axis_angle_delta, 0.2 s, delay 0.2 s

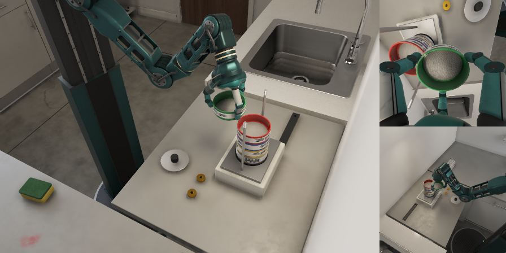R 513 173 245, 2 3 -100, -93 37 -1, 96, tips 0 -57 153, 49 28 153, -48 28 153. Base. Camera 1045 -403 932, -56 43 -71, 66 75 -7

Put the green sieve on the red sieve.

position: 7.9 0.3 0.3; rotation: -0.02 0.14 -0.99 9.7; gripper: 8.1; thumb: 0.0 0.8 0.0; index: -1.5 -0.8 -0.1; middle: 1.4 -0.8 -0.1
base: 0.0 0.0 0.0
